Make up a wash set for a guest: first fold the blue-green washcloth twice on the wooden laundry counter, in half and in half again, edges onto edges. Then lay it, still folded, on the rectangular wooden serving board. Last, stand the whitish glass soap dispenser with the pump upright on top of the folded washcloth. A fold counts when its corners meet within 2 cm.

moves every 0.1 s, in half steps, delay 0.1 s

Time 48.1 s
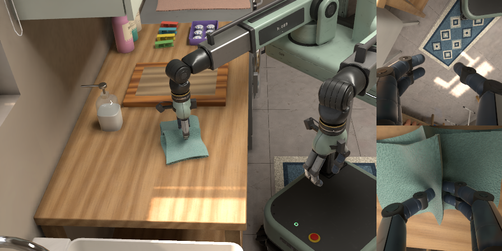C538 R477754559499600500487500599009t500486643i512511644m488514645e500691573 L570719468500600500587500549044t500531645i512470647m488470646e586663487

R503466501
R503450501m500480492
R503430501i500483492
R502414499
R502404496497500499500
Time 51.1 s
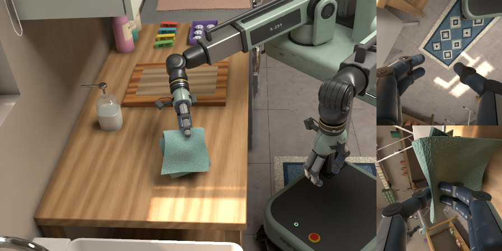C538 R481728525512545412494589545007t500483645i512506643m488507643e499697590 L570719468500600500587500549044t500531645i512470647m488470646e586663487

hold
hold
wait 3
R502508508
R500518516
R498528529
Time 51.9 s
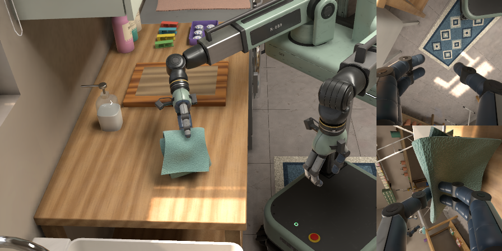C538 R481729526512545412494589545007t500483645i512506643m488507643e499698590 L570719468500600500587500549044t500531645i512470647m488470646e586663487

R497532539
R496532553
R496530562
R493528568
R494526570
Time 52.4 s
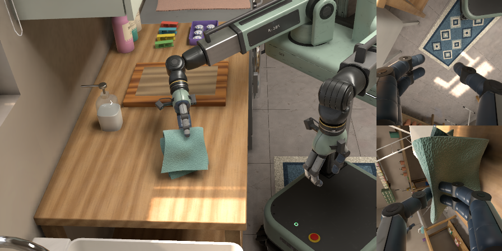C538 R480735535512545412494589545007t500483645i512506643m488507643e498703599 L570719468500600500587500549044t500531645i512470647m488470646e586663487

R494528570
R494528570
R493530568
R493532568
R493534568
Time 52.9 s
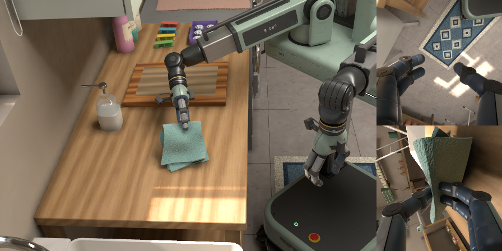C538 R478741550512545412494589545007t500483645i512506643m488507643e496708611 L570719468500600500587500549044t500531645i512470647m488470646e586663487

R493534568
R494532563
R496530553
R497524543
R498520533
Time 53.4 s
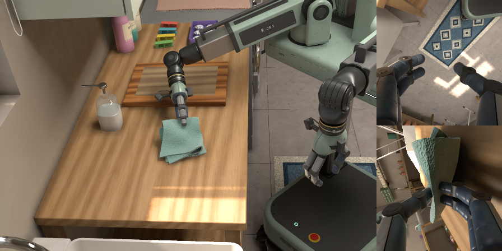C538 R476748563512545412494589545007t500483645i512506643m488507643e495713621 L570719468500600500587500549044t500531645i512470647m488470646e586663487

R500512521
hold
hold
hold
hold
Rt500525486i500489495m500488495
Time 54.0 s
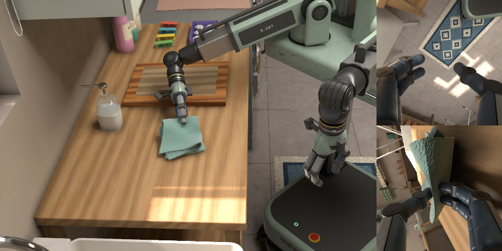C538 R476750567512545412494589545007t500483645i512507643m488508643e494714624 L570719468500600500587500549044t500531645i512470647m488470646e586663487

R503498501t500510494i500503500m500502500
Rt500492499i500519503m500517503
R503496501t500485500i500523503m500522503
Rt500482501i500521502m500521502
R502496499t500490501i500511501m500511501
Ri500503500m500503500
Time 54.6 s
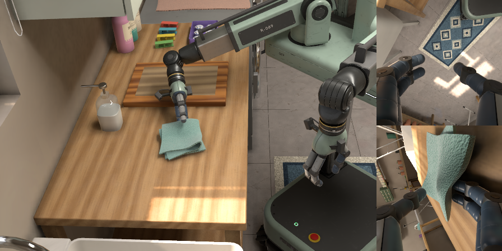C538 R476749567512545412494589545046t500468645i512531646m488531647e494714624 L570719468500600500587500549044t500531645i512470647m488470646e586663487

R502498499
R503498505i500499500
R502498512
R499496523
R497494532
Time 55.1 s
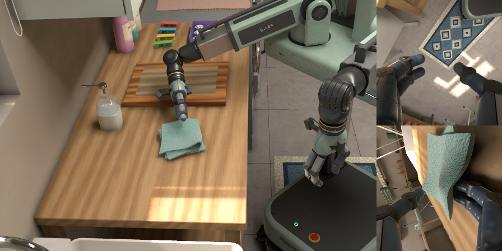C538 R476748569512545412494589545047t500467645i512531646m488531646e494713625 L570719468500600500587500549044t500531645i512470647m488470646e586663487

R496492541
R497490548
R497488548
R497488543
R498492529
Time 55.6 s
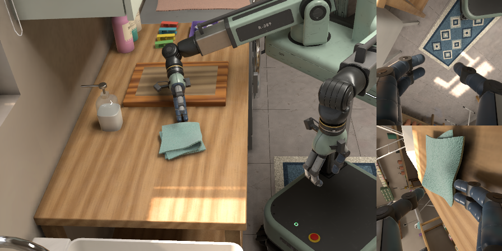C538 R474746579512545412494589545047t500467645i512531646m488531646e493711632 L570719468500600500587500549044t500531645i512470647m488470646e586663487

hold
hold
hold
hold
L490504515501504506500
L477506532501506513500
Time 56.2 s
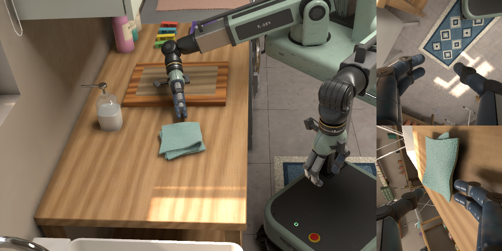C538 R474746580512545412494589545047t500467645i512531646m488531646e493711634 L570719468500600500587500549044t500531645i512470647m488470646e586663488

L460510551501512522500
L448514566502514529500
L435516581503518533500
L425518591503520537500
L419518597503520542500
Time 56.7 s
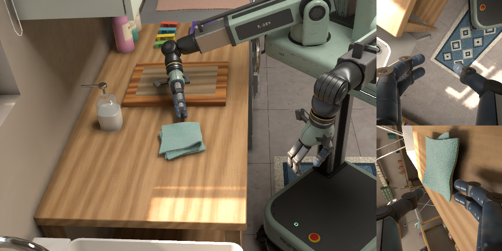C538 R474746580512545412494589545047t500467645i512531646m488531646e493711634 L557722483480598503590517539044t500531645i512470647m488470646e587667499

L418518598504522544500
L419520599504522544500
L418520598504522544500
L412520592503522542500
L405520584503522542500
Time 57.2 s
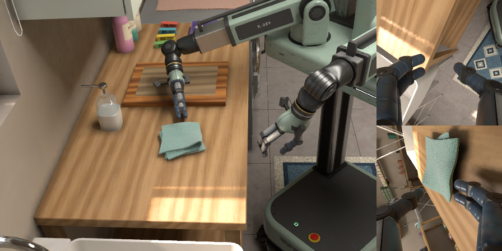C538 R474746580512545412494589545047t500467645i512531646m488531646e493711634 L538726503453588510586543525044t500531645i512470647m488470646e587675514

L401520582503522542500
L401520582504520544500
L404520587504520544500
L409520591503522542500
L418522598503522542500
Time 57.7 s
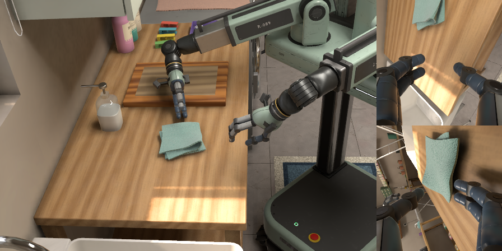C538 R474746580512545412494589545047t500467645i512531646m488531646e493711634 L517729522432570521573567514044t500531645i512470647m488470646e581686523

L425526603503522542500
L433540605504520539500
L441554598503516533500
L449568573501510522500
L457572545501506513500
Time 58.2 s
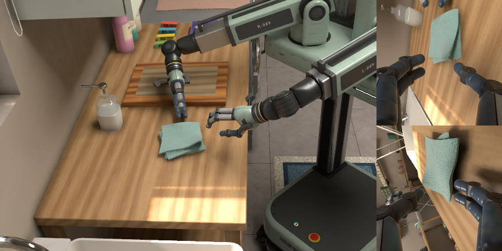C538 R474746580512545412494589545047t500467645i512531646m488531646e493711634 L502737542420551532555583507044t500531645i512470647m488470646e574701533

L467564523
L477550513
L488532507
hold
hold
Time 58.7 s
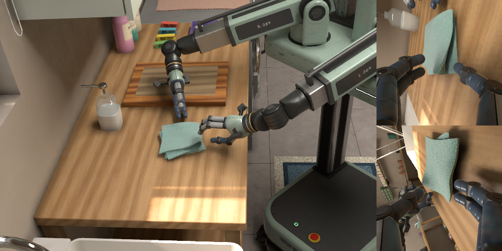C538 R474746580512545412494589545047t500467645i512531646m488531646e493711634 L496747546419548533553584507044t500531645i512470647m488470646e569710535

hold
hold
L494504501t500496500i500505500m500505500
L482508505502500499500
L472512507t500496500i500505500m500505500
L468512509t500496500i500505500m500505500
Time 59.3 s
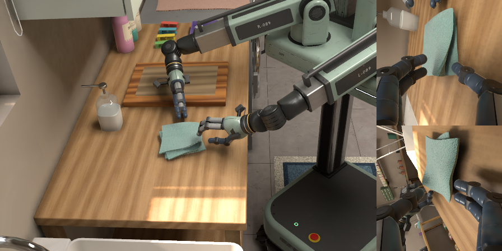C538 R474746580512545412494589545047t500467645i512531646m488531646e493711634 L494748546419549534554584507036t500527645i512475647m488474646e567711535

L472510507t500496500i500505500m500505500
L478508506t500496500i500505500m500505500
L486506503t500496500i500505500m500505500
L490506503t500496500i500505500m500505500
L494504501t500496500i500505500m500505500
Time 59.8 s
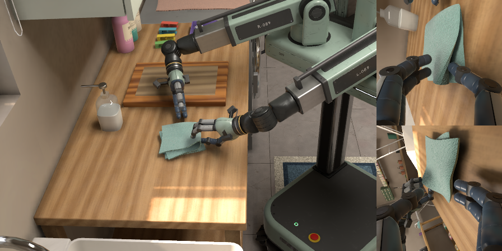C538 R474746580512545412494589545047t500467645i512531646m488531646e493711634 L489749548419549534554584507023t500521645i512482647m488481646e562712536

L497502502t500496500i500505500m500505500
L498502501t500496500i500505500m500505500
L501502502t500496500i500505500m500505500
Lt500496500i500505500m500505500
L503504501t500496500i500505500m500505500
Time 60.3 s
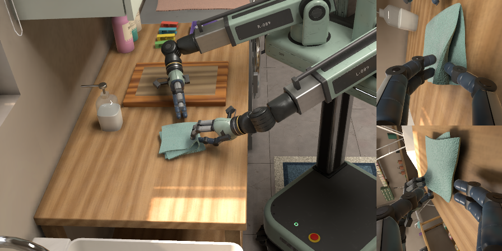C538 R474746580512545412494589545047t500467645i512531646m488531646e493711634 L488750548419549534554584507008t500515645i512490647m488489647e561712536

L505506501t500496500i500505500m500505500
L505506501t500496500i500505500m500505500
L505506501t500496500i500506500m500505500
L504504500t500495500i500506500m500506500
Lt500499499i500507499m500507499
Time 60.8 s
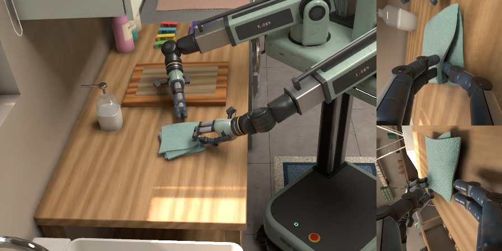C538 R474746580512545412494589545047t500467645i512531646m488531646e493711634 L488751548419549534554584507003t500513647i512494648m488494648e561713536

Lt500495498i500505498m500504498
Lt500490496i500508496m500507496
Lt500487495i500509495m500508496
Lt500487495i500510495m500509496
hold
L503496501
L501488502
L500478504
L500468504
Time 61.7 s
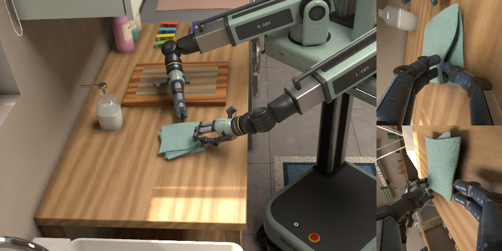C538 R474746580512545412494589545047t500467645i512531646m488531646e493711634 L488749548419549534554584507002t500513646i512494648m488495647e561712536

L501460506
L499454507
L500456509
L499458507
L501466506
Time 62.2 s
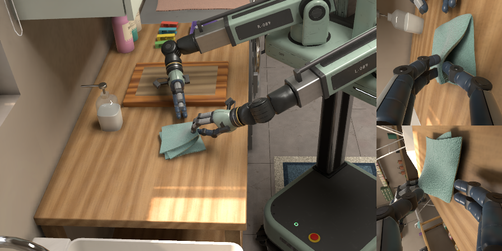C538 R474746580512545412494589545047t500467645i512531646m488531646e493711634 L488741550419549534554584507002t500513646i512494648m488495647e562705538

L502476503
L503486501
L503494501
hold
hold
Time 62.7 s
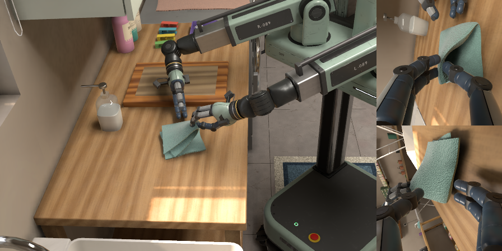C538 R474746580512545412494589545047t500467645i512531646m488531646e493711634 L488737551419549534554584507001t500513646i512494648m488495647e562702538

hold
hold
R498492497506498503500t500495500i500506500m500506500 L504502500498496508500
R492486493515496505500 L504502500495494515500
R484476488523492508500 L505504501491492521500
R479470484528488509500 L505504501490490522500
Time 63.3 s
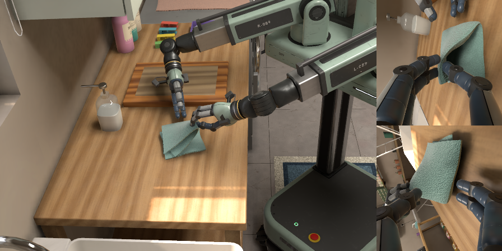C538 R473744579512551415491586550056t500463645i512536646m488536646e491706632 L488737551416544530548587507001t500513646i512494648m488495647e564704540

R476464482534486511500 L505504501491490524500
R473464476539484512500 L505504501492490523500
R474466471542484513500 L504504500492490523500
R478468466543484515500 L505504501492490523500
R483474462543484515500 L505504501492490523500
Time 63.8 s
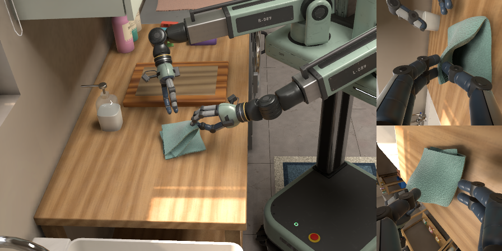C538 R467737575516573434478568570057t500463645i512537646m488537646e484690618 L488737551407531522533594504001t500513646i512494648m488495647e569710545

R485478458543484515500 L505504501491490521500
R487482452545484514500 L504504500
R488486451545484514500
R490488450545484514500
R492490449543484515500 L503502501499500503500
